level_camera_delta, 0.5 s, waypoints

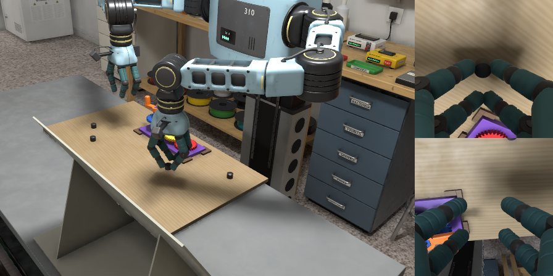R -220 476 1125, 0 100 0, -61 0 79, 31, tips 19 -23 131, 19 24 131, -19 23 131, -19 -24 131. L -65 536 848, 0 100 -1, -95 0 30, 12, tips 19 13 131, 19 -15 131, -19 -7 130, -19 6 130. Base. Camera 608, 2 49 87, 100 -4 0

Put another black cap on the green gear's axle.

R417568490500509500501t500499500i500500500m500500500r500500500 L474464636501505500488t500496498i500506498m500506498r500494498 B500500500
